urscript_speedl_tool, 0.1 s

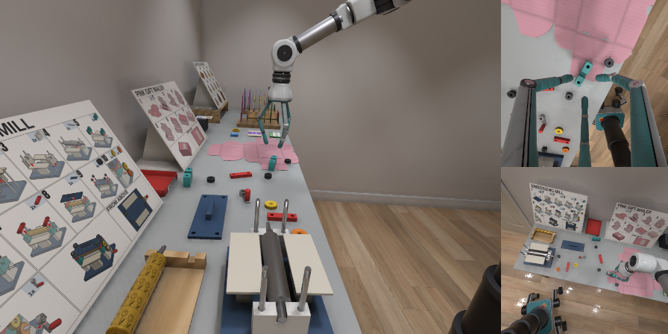R 104 263 881, 1 100 -1, 97 -1 -23, 53, tips 0 -33 200, 28 16 200, -28 17 200. Base. Camera 364, 2 38 92, 100 -5 0

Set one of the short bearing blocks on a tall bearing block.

speedl(in_tool([-0.003, 0.004, 0.023, 0.00, 0.00, 0.00]), a=5)
rq_move(178)
set_thumb([0.000, 0.000, 0.000])
set_index([0.000, 0.000, 0.000])
set_middle([0.000, 0.000, 0.000])
set_base([0.000, 0.000, 0.00])
